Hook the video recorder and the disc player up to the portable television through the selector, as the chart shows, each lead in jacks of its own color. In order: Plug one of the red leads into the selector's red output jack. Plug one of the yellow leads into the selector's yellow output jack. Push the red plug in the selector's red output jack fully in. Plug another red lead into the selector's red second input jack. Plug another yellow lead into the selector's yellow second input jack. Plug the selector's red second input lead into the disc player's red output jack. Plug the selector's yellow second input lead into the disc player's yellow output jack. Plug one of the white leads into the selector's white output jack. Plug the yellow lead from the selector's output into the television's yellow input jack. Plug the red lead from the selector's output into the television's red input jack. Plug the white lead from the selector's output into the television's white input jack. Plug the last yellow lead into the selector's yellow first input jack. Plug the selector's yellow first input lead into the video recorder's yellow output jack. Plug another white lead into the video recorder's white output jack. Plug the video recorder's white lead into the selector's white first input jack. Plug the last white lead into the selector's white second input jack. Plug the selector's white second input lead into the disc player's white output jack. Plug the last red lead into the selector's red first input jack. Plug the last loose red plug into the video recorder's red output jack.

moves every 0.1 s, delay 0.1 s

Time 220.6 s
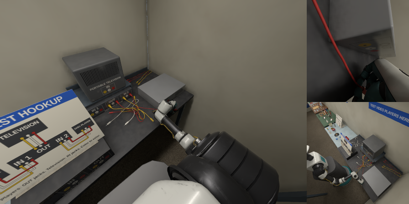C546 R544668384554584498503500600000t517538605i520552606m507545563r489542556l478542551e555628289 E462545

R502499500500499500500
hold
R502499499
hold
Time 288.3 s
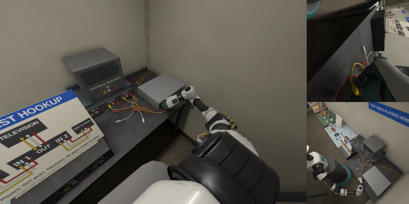C546 R525656388455575549427500432011t515529624i515565626m507543574r490541565l479539559e576602310 E462545

R508476491503503501500r500500501
R500474490504505504500
R490476493505508507500
R483480497506510510500
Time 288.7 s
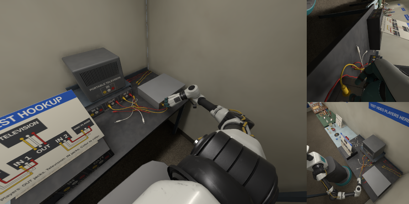C546 R526647385455571554424501435011t515529624i515565626m507543574r490541566l479539560e586595306 E462545

R480484500506513510500
R481486500506514510500
R481487499504515510500
R482488498503515510500
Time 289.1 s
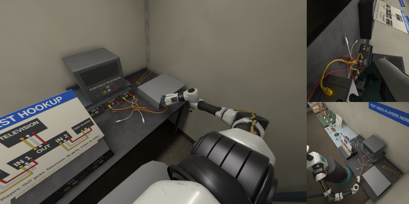C546 R519641386457561567414494449011t515529624i515565626m507543574r490541566l479539560e594589302 E462545

R482489497502516510500
R482491496500517509500
R483492495498517509500
R483492495497517508500
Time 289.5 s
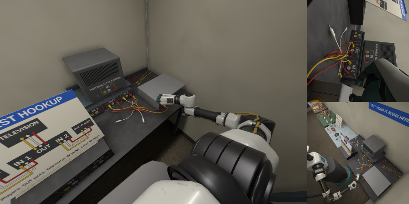C546 R513637385465555576406483470011t515529624i515565626m507543574r490541566l479539560e596588298 E462545

R487496495497513505500
R492498496
R497499499500502501500
hold
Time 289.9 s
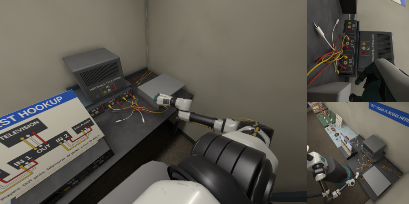C546 R509636384473556578404476484011t515529624i515565626m507543574r490541566l479539560e596593294 E462545

hold
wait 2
R499498500
R499497502500502500500
R498495505500504499500
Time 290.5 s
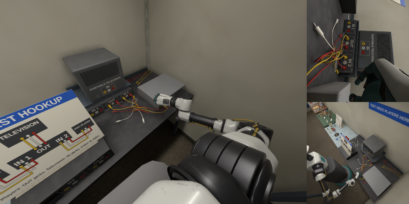C546 R509636385473556579404476485011t515529624i515565626m507543574r490541566l479539560e596594294 E462545

R496494507500507499500
R494494508500508498500
R493495507499509497500
R490496502497507495500
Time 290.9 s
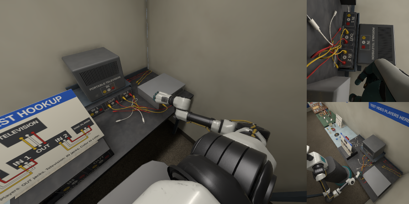C546 R508634387481556581403477493011t515529624i515565626m507543574r490541566l479539560e594595294 E462545

R488499497494506494500
R484501490492502493500
R481502485492499493500
R479501480492495492500
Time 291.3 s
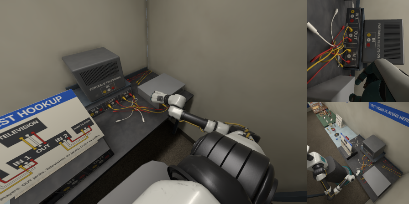C546 R504634385491564577401485501011t515529624i515565626m507543574r490541566l479539560e590602294 E462545

R478500477492493493500
R480499477492491494500
R483499479494491495500
R487498484496492496500
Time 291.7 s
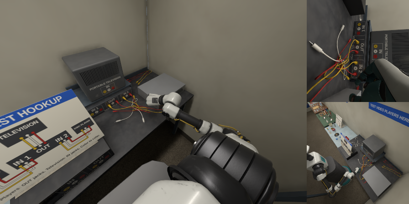C546 R496635376490572569401494492011t515529624i515565626m507543574r490541566l479539560e584608294 E462545

R491498490497495498500
hold
R498499498
hold
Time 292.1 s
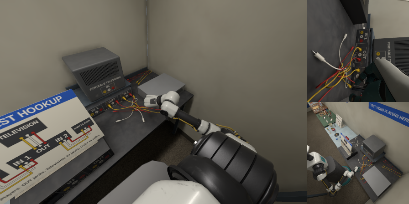C546 R493635373488574566401496486011t515529624i515565626m507543574r490541566l479539560e582610295 E462545

hold
R498499497500497500500
R497500494501493499500
R496502493501489499500
R495503492500487500500
R494503491500485500500
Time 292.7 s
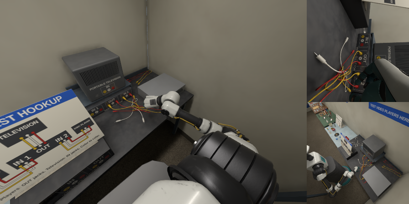C546 R492636371483574565403497478011t515529624i515565626m507543574r490541566l479539560e584607296 E462545

R493504490500483499500
R492504489500483499500
R492504489500483499500
R493504489500483500500
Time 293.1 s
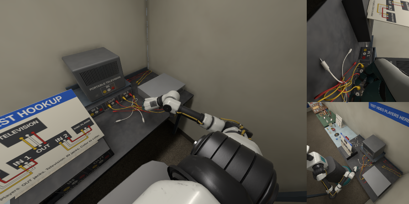C546 R489638367470574560410498457011t515529624i515565626m507543574r490541566l479539560e586602299 E462545

R493503490500482500500
R493503491500482499500
R492502490500482499500
R492503490500483499500
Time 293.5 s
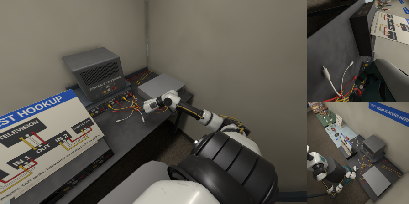C546 R487639363457574552422499437011t515529624i515565626m507543574r490541566l479539560e584602302 E462545

R493503490500483500500
R493503489500483500500
R493503489500483499500
R492503489500482499500
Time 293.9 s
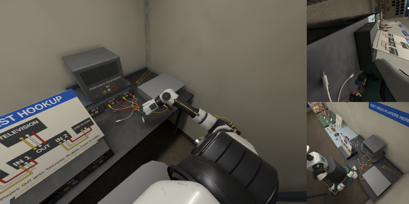C546 R484641359446574540440499420011t515529624i515565626m507543574r490541566l479539560e578606304 E462545

R491503490500482499500
R492504490500483499500
R492504489500483499500
R492504489500483499500
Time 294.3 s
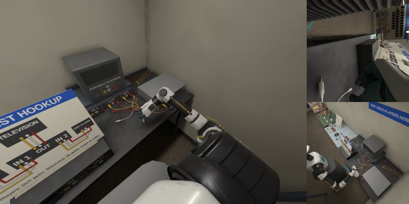C546 R480643354439574526460500408011t515529624i515565626m507543574r490541566l479539560e568613305 E462545

R492503490500483499500
R493503491500485499500
R494502492501487499500
R496501493501490499500
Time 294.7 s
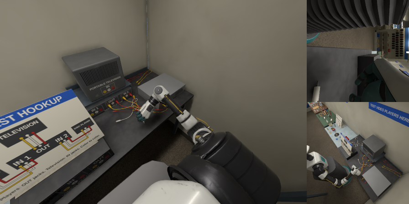C546 R478645350435575512483500402011t515529624i515565626m507543574r490541566l479539560e557617307 E462545

R497500495500493500500
hold
R499499499500499500500
hold
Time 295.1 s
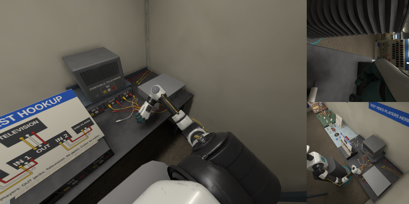C546 R476646348434575505493501400011t515529624i515565626m507543574r490541566l479539560e552619307 E462545

hold
hold
B500498503
B502493514
B505485529
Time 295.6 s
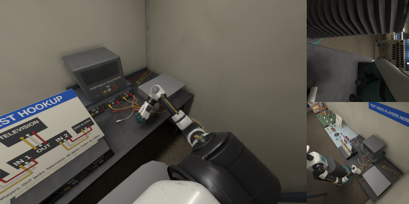C546 R476646348434575505493501400011t515529624i515565626m507543574r490541566l479539560e552619307 E462545

B508476545
R500500502 B510469558
B512464567
B513461574
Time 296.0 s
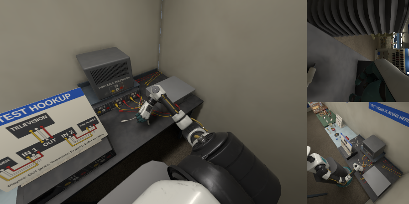C546 R477646348434575505493501400011t515529624i515565626m507543574r490541566l479539560e553619305 E462545

B514460576
B513462574
B512464570
B510468561
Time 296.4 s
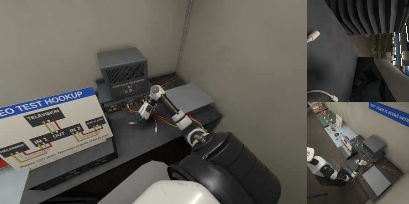C546 R476646347434575505493501400011t515529624i515565626m507543574r490541566l479539560e552619304 E462545

B509474549
B506482534
B503490519
hold
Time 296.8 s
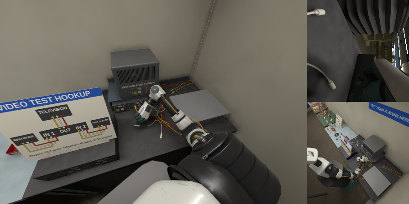C546 R476646347434575505493500400011t515529624i515565626m507543574r490541566l479539560e551619305 E462545

hold
hold
hold
hold
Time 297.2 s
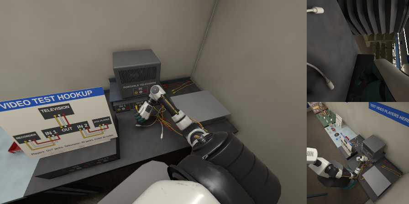C546 R476646348434575505493501400011t515529624i515565626m507543574r490541566l479539560e552619307 E462545

hold
hold
hold
R499500498
R499510498500501500500
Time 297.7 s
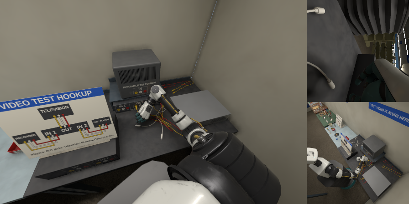C546 R476646348434575505493501400011t515529624i515565626m507543574r490541566l479539560e551619307 E462545

R499521498500502500500
R498528497500503500500
R498526497500503500500
R498517497
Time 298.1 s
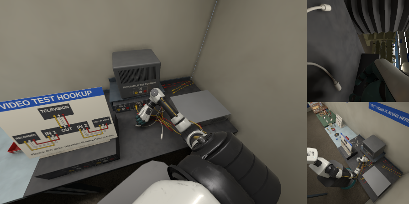C546 R476653347434575506491500400011t515529624i515565626m507543574r490541566l479539560e550621304 E462545

R500506498
hold
hold
hold
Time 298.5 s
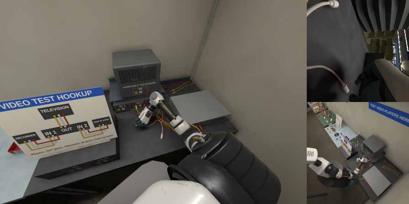C546 R476658347434575507489500401011t515529624i515565626m507543574r490541566l479539560e549623302 E462545

R498505499
R497512498
R497516498
R498515498
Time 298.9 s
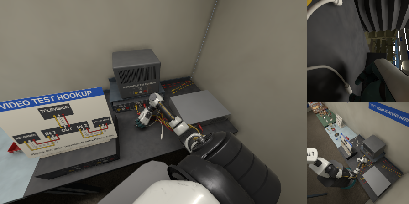C546 R475661347434575507489500401011t515529624i515565626m507543574r490541566l479539560e548623302 E462545

R499509499
hold
Ri500499500
hold
hold
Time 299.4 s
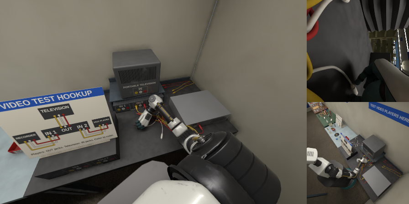C546 R475664347434575507489500401011t515529624i515565626m507543574r490541566l479539560e546624301 E462545

Rt501505500i501494500
hold
Rt500505500i501492499
Rt500505500i501492499
Ri501493500
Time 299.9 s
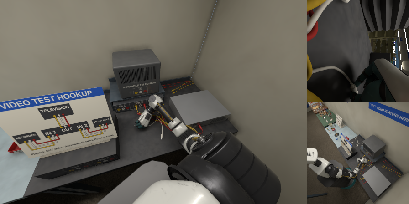C546 R475664347434575507489500401003t515534624i515560626m507543574r490541566l479539560e546624301 E462545

Rt500501500
Rt500504498i501494497r500500499l500500499
Rt501510496i502490495m500500497r500500497l500500498
Rt502514495i503486494l501500497
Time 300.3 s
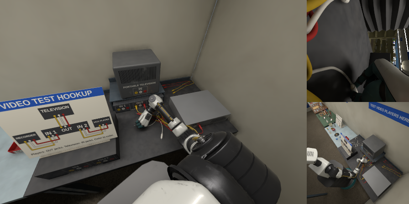C546 R475664347434575507489500401000t515535624i516558626m507543573r490541565l478539559e546624301 E462545

Rt501512496i502487495m500500497r500500497
Rm500500497r500500497l501501497
R500499500501501499500m500500497
R500495501501504499500m500500497r500500497l500500498
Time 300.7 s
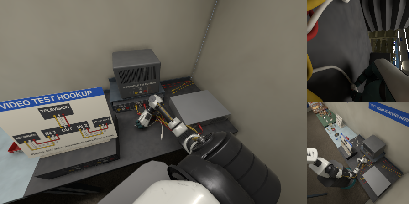C546 R475664347434575507489500401000t515536624i516558625m507544569r491541562l479540555e546624301 E462545

R500489502500507500500m500500497l500500498
R500483503500509500500t501509497i502489496m500500497r499500497l500500498
R501481503500511500500t501505499i501493498m500500497l500501498
R501484506500513500500t501504499i501494498m500501498r500501499
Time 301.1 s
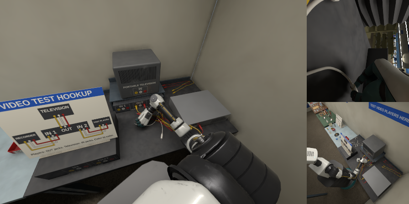C546 R475660348436575514479501402000t515536624i516558625m507544566r490540558l479540553e550624300 E462545

R502488507500515500500r500502500l500501500
R502492509500515500500m500500501
R502494509500515500500i501495499
R501495509500515500500
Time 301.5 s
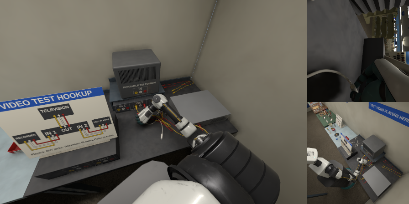C546 R476656352440575526461501408001t515535624i516557625m507544565r490542558l478541553e557622300 E462545

R501496509500515500500
R501496509500515500500
R501496509500515500500
R501496509500515500500
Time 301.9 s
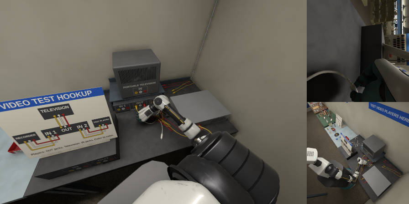C546 R477655356447576538442500418001t515535624i516558626m507544565r490542558l478541553e562621298 E462545

R501496510500515500500
R501496510500515499500
R500496510500516499500
R500497510500516500500
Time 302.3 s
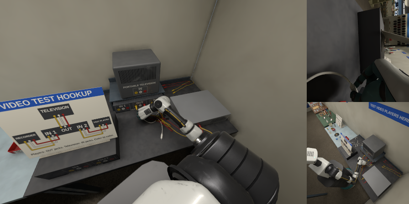C546 R478654361456576547427500432001t515535624i516558626m507544565r490542558l478541553e564621296 E462545

R500498510500515500500
R501498511500515500500
R500498513500515499500
R499499515500515499500
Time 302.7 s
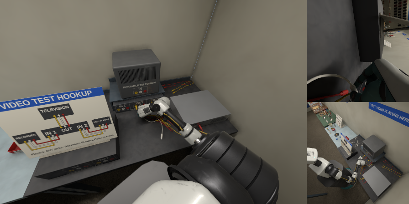C546 R478654366467577555414500449001t515535624i516558626m507544565r490542558l478541553e562623292 E462545

R497499517500515500500
R497500516500513500500t501507498i501493497
R497501515501511500500t501506499i501494498
R498501513501509499500
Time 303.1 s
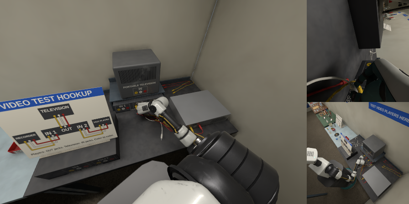C546 R478654373479577560406500466001t515535624i516557625m507544566r490542558l478541553e557626291 E462545

R498500509500507500500
R499499504500504500500
R499499501
hold
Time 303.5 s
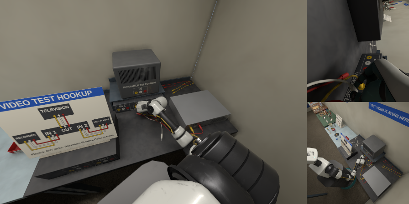C546 R478655377484577561403500474001t515535625i516557625m507544566r490542558l478541553e552628290 E462545

hold
hold
hold
hold
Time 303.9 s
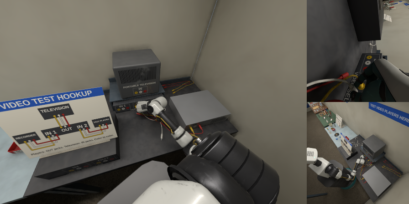C546 R478655377484577562403500474001t515535625i516557625m507544566r490542558l478541553e552628290 E462545

hold
hold
hold
hold
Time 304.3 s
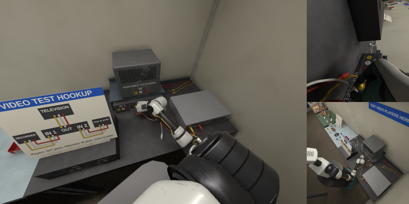C546 R478655377484577562403500474000t515535625i516557625m507544566r490542558l478541553e552628290 E462545

hold
hold
hold
hold
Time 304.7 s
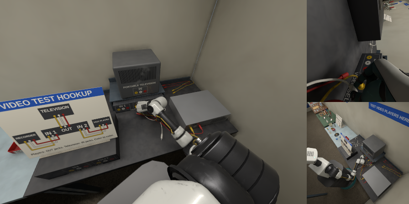C546 R478655377484577562403500474000t515535625i516557625m507544566r490542558l478541553e552628290 E462545

hold
hold
Rt501506498i500496499l500500501
Rt500505498i500495498
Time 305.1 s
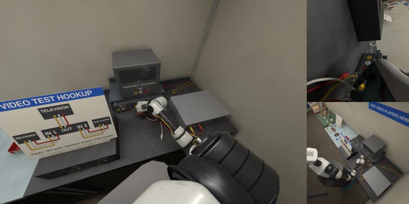C546 R478655377484577562403500474000t516539624i517554624m507544566r490542558l478541553e552628290 E462545

Rt499503499i500496499
Rt499500501i500499501m499499509r500498508l501498506
hold
Rt499502501i500498501
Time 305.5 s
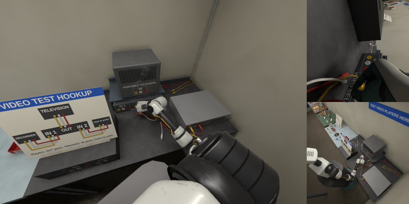C546 R478655377484577562403500474000t515539624i516553625m506543571r490541563l479539557e552628290 E462545

Rt500504500
Rt500504499i500496499
Rt501510497i502490497m500500498r500500498l500501498
Rt502514495i503485494m500500497r500500497l500500497
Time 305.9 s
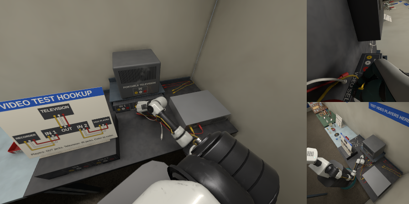C546 R478655377484577562403500474000t515541624i517552626m506543574r490540566l479539559e552628290 E462545

Rt501514495m500500497r500500497l501500497
Rm500500497r500500497l501500498
Rm501500497r500500497l501501498
Rm501500497r500500497l500500498
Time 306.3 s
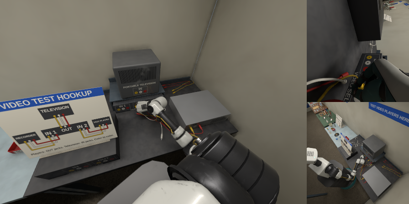C546 R478655377484577562403500474000t515541624i519551625m506543570r490540562l479539556e552628290 E462545

Rm500500497r500500497l500500498
Rm500500497r500501497l500500498
Rm500500497r500501497l500501498
Rm500500497
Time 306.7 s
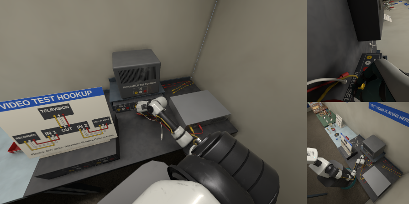C546 R478655377484577562403500474000t515542624i519551625m506543566r490541558l479540553e552628290 E462545

Rm500501498r500501498l500501499
Rm500501498l500501499
R499498501m500501499r499501499
R499498499m500501499r499502499
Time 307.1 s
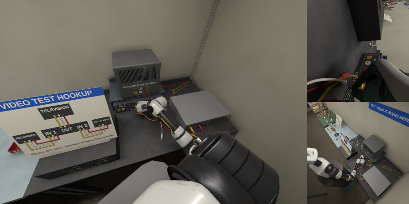C546 R478655377484577562403500474000t515542624i519551625m507544563r490542556l478541551e552628290 E462545

hold
R500499498
hold
hold
